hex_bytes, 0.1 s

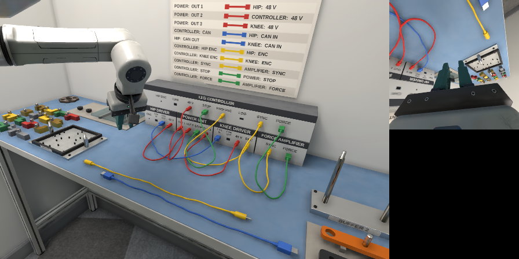R -201 282 607, -27 86 43, -83 1 -55, 23. Base. Camera 407, 2 44 90, 100 -4 0

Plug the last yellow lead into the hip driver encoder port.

7F98C9854788809720C29800800800
